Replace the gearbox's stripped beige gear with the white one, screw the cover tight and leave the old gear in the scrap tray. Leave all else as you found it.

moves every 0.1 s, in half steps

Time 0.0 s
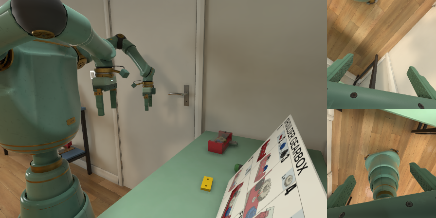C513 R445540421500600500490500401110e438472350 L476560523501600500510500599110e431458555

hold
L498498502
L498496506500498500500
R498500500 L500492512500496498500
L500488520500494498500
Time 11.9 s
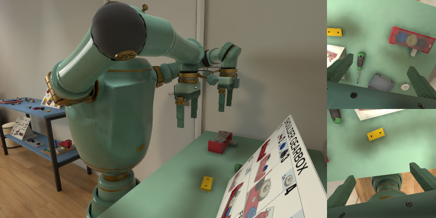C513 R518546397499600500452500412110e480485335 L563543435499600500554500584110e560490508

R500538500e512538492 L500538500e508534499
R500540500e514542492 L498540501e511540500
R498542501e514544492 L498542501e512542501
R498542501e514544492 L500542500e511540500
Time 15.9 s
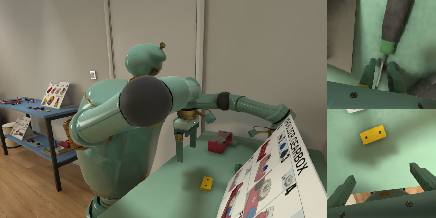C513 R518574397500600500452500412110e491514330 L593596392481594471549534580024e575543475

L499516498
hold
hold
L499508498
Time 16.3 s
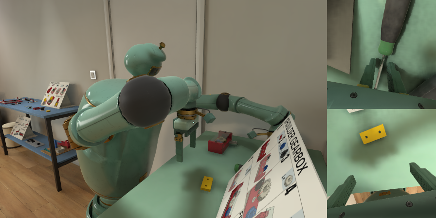C513 R518574397500600500452500412110e491515330 L593597392482594471550534580024e575543475

L499504498500500500477
hold
hold
hold
hold
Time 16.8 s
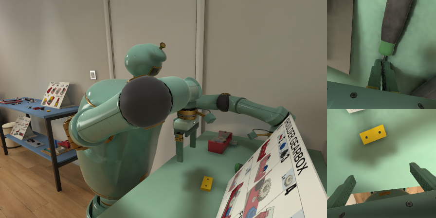C513 R518574397500600500452500412110e491515330 L593598392482594471550534580005e575544474

hold
L498496501
L498476501
L498450501500502500500
L495426504496518495500
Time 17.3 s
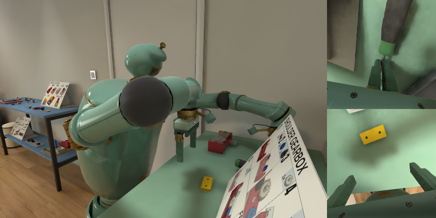C513 R518574397500600500452500412110e491515330 L593591392482594471551534579005e575541475

L489414509489538490500e498462514
L483418516481564482500e499472527
L478428521477582477500
L477438523475590474500
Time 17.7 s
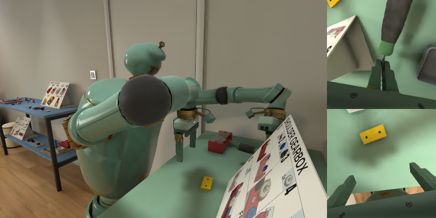C513 R518574397500600500452500412110e491514330 L590575396480592467586533539005e575536480

R499496498500504500460 L477438521474590472500
R502480495504520498460 L475436522474590470500
R506462489509540496460 L473436523473590468500
R512440482515566495485 L474436520470588467500
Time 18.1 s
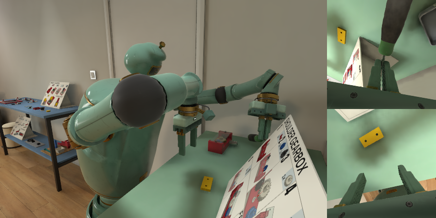C513 R519568395502600504435505424060e488514328 L585562400478590462595511472005e576536485

R516422477519586498500 L475438518470588467500
R517412475522594501500 L473438514471588465500
R517412475525594502500 L469438509470586463500
R516414473527592506500 L467440504470584463500
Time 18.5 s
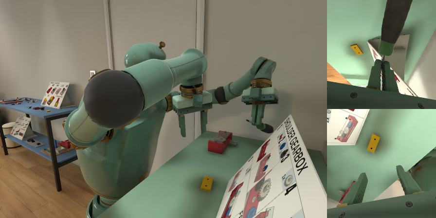C513 R523550390509598518402512484060e479512322 L579549403476587457558478422005e576537487

R516412473528592509500 L465442500470586463500
R517412475530592513500 L464442494468584462500
R517412475531592515500 L463442490467584460500
R517414475532590518500 L461444487468582457500
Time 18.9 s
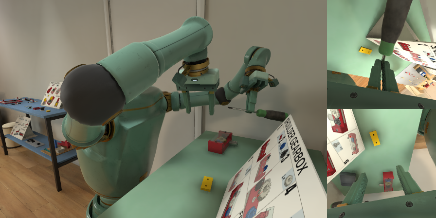C513 R527531384517594531414498551060e473510319 L572536402473584453493450414005e576537483

R516412473536588521500 L459444481465582456500
R516412473537586525500 L458446479465580456500
R519412474538586527500 L457446477464580455500
R518412477540582530500 L457446477464578455500
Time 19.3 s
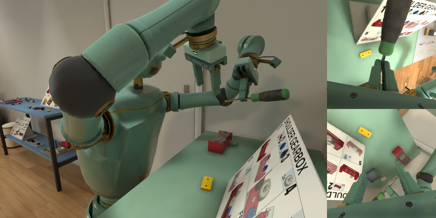C513 R530513378524587544463466587060e469506319 L563525397471581448432444451005e575537474

R517412475541582532500 L457446477464578453500e490486454
R516412473542580536500 L457446477465576450500e489476465
R516410473544578540500 L455444478465576450500e488470468
R515410476545574541500 L455444478463574451500e486474464
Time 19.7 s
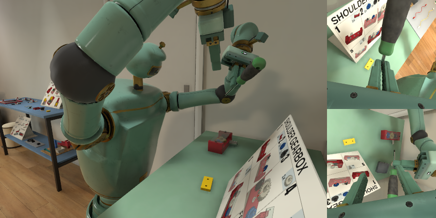C513 R534494372530578555526438574060e468501322 L554514393469577445405470511005e572532465

R516416477545568541500 L460448479464570453500e486476469
R513434481536554532500 L469460483470554463500
R510454487526536524500 L478472490480536474500
R505476496512518512500 L489486496490518487500
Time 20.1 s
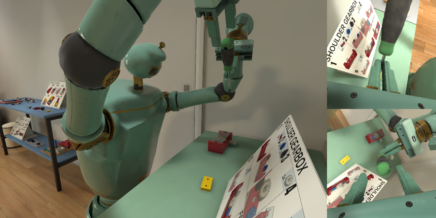C513 R536481369533571562562434543060e470496327 L548506390468574441412499547005e569528459

R503492501503506503500 L496494500496506495500
hold
R498500501 L498498501500500500500
hold
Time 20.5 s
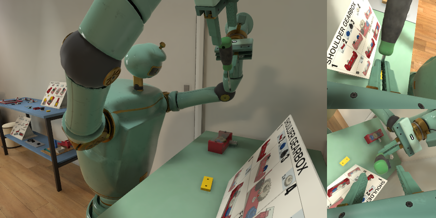C513 R537481369534571562562434542060e470496327 L548506389468574441412500548005e569528458

R499500503
R502506510
R506516519
R509526529
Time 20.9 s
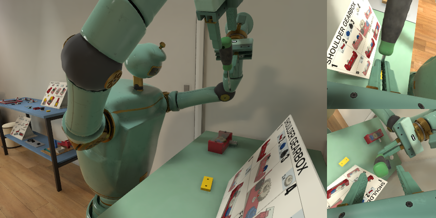C513 R538483371534571562562434542060e470497327 L548506389468574441412500548005e569528458

R511534535
R514538536
R515536535
R512526527
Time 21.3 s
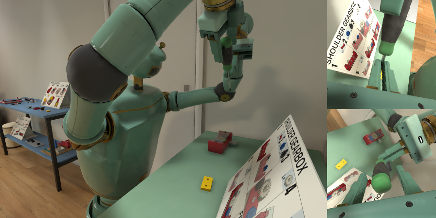C513 R541491378534571562562434542060e473501324 L548506389468574441412500548005e569528458

R508518518
hold
R499502503
hold
R498498501500500500460
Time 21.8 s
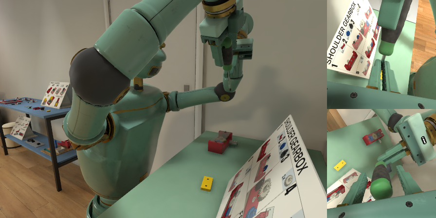C513 R542493380534571562562434542060e474503324 L548506389468574441412500548005e569528458

R498498501500500500460
R498498501500500500460
R498500501500500500490
R498500501500500500490
R498500501500500500490
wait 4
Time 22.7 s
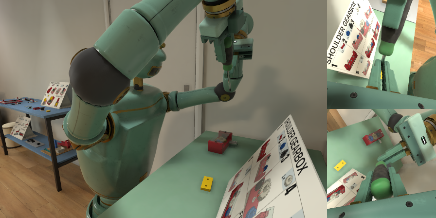C513 R542493380534571562562434542030e474503324 L548506389468574441412500548005e569528458

L498498501500500500535
hold
hold
hold
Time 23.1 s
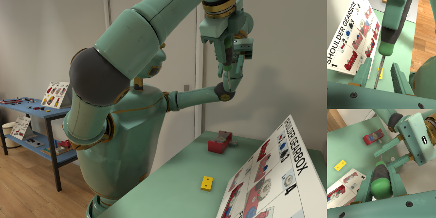C513 R542493380534571562562434542030e474503324 L548506389468574442412500548040e569528458

L503492507
L509476520
L513464534503496501535
L514460546506492504500e501448552
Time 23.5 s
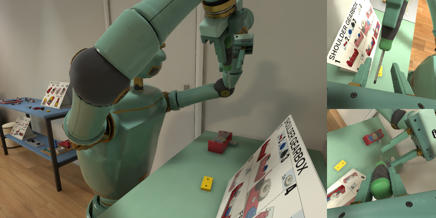C513 R542493380534571562562434542030e474503324 L550501394468575442411498546054e569524462

R500502500499506507500 L501490541516478512500e504458557
R503508501499516518500 L476542526532456523500e508488547
R504518500501532532500 L457584517543442527500e511506543
R506528499501548546500 L448596521544436526500
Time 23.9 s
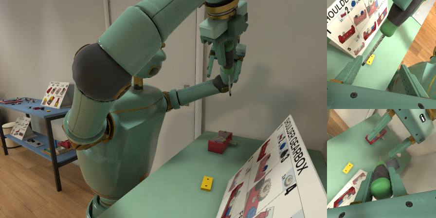C513 R543496380531576557579446529030e475501326 L545512400473583451404476512075e571520472

R507532501499560553500 L443594530544432524500
R508534503499566553500 L439592536543430522500
R507536501498568549500 L439592536539428520500
R508536499495568548500 L441594535538426516500
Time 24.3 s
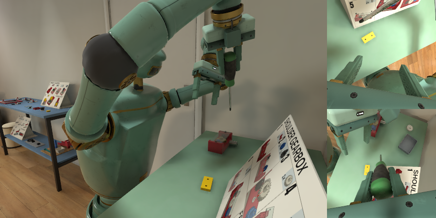C513 R545504380524587543597481486030e477497330 L533532407482592466417467455075e571517481

R508534499494570544500 L441592535538424512500
R507534501492574541500 L439590536537424510500
R506534499490576537500 L439590536534424507500
R508532499489576535500 L441590535532422503500e482466475
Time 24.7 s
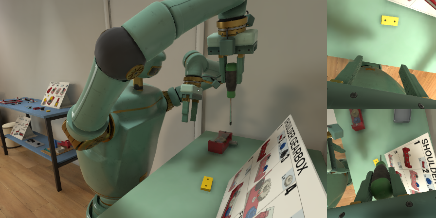C513 R547512379515595526577505437030e480493337 L521551414491598483458480411075e568510482

R508532499488576532500 L443588534530422498500e480466461
R508532499484578529500 L443586534526422495500e468458448
R508532499483578525500 L449574529522432495500
R506530499480578520500 L464552523515452495500
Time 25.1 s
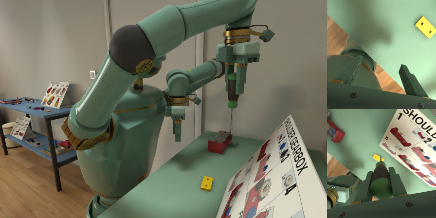C513 R549519379505599509529507404030e484491345 L510569420499600498509498400075e562502472

R506528499482566514500 L480530513507472497500
R504520500487548510500 L492512506504488498500
R503510501494528505500
R498502501496512502500
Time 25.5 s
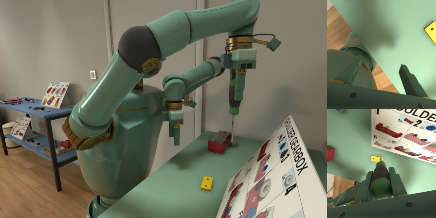C513 R550523379500600500497500400030e487490350 L508572422500600501517501402075e560500469

hold
R498498501
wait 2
L498498501
hold
R498496501 L497498499
hold
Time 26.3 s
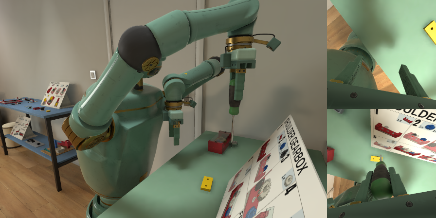C513 R550522379500600500497500400030e487490350 L508571421500600501517501401075e560500469

R498498501 L498498501
hold
hold
B500500506
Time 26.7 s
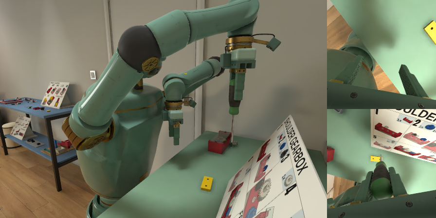C513 R550522379500600500497500400030e487490350 L508571422500600501517501401075e560500469

B500500516
B500500527
B499499538
B499499549
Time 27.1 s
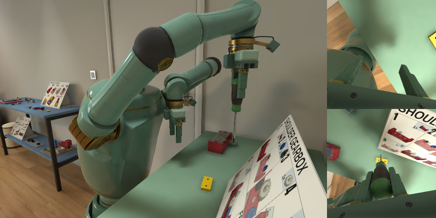C513 R556523389500600500506500400030e494490354 L510571428500600501526501403075e558500478

B499499558
B499499566
B499499572
B499499577
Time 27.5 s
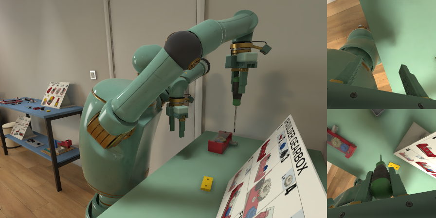C513 R565522413500600500526500403030e511490366 L513571442500600501545501410075e550500499

B499499579
B499499581
B499499580
B499498577
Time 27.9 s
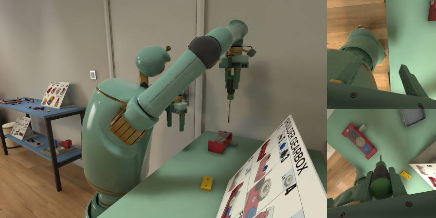C513 R569522444500600500548500412030e528490385 L512571460500600501564501423075e535500524

B499498573
B499499567
B499500559
B499499550
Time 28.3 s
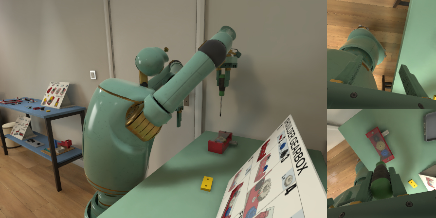C513 R567522468500600499564500423030e538490403 L508571473500600501578501437075e517500541

B500499540
B500500529
B500500518
hold
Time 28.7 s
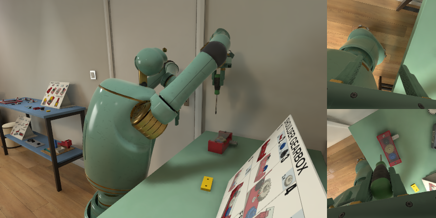C513 R566522478500600499569499428030e542490413 L506571478500600500582501443075e509500548

hold
hold
hold
R519512507
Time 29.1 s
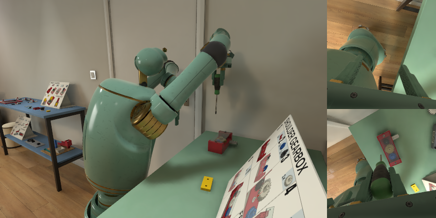C513 R566523478500600500569500428030e542490413 L506571478500600501582501443075e508500548

R542530514
R567548522
R580556525500498500500
R570550523
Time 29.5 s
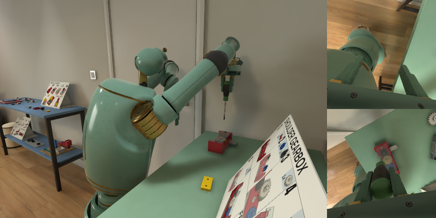C513 R580533482499600500570501428030e546497421 L506571478500600501582501443075e508500548

R547534516
R523514507
hold
R500498500501500498500
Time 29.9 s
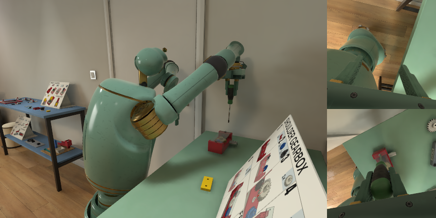C513 R585536484500600500570500428030e547501426 L506571478500600501582501443075e508500548

hold
hold
R494502500498458499500 L502524501
R491504501499418497500 L504550501
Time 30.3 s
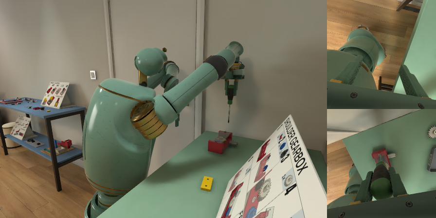C513 R585537484501600499583499444030e547501425 L506575478500600501582501443075e509501548

R489510500499400497500 L507582503
R487514499499400497500 L509598504
R486520497500398500500 L507586503
R486526497499398502500 L506558502
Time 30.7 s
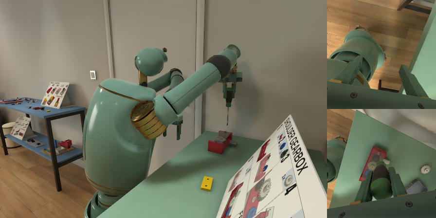C513 R582541484502600500599498515030e549501421 L508593479499600501582501443075e518512546

R488532497500400500500 L502528501
R490534498500406500500 L500508500
R494522498500440500500
R498508499500478500500
